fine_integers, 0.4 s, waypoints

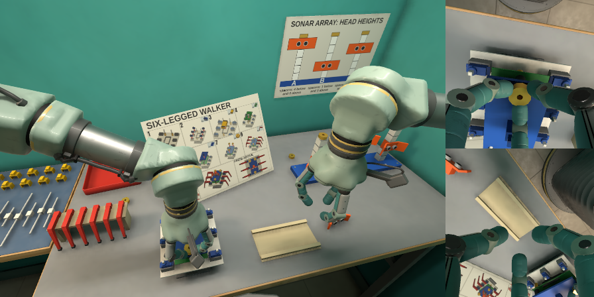R 345 -289 224, 0 0 -100, -34 94 0, 30, tips 0 -23 146, 20 12 147, -20 11 147. L 374 -6 116, 0 0 -100, -62 78 0, 19, tips 0 18 146, 14 -8 146, -16 -9 147. Base. Head -13 38. Camera 110 -22 602, 76 -18 -62, -23 -97 0
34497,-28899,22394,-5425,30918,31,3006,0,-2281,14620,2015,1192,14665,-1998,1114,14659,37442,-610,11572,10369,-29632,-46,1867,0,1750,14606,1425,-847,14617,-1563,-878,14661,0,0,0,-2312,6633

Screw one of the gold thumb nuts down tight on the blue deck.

34564,-28912,22377,-5652,30894,-6,2967,0,-2288,14618,2073,1246,14623,-2006,1125,14657,37442,-610,11372,10363,-29638,-46,2593,0,2194,14654,1817,-1082,14676,-1923,-1102,14708,-28,-25,0,-2328,6633
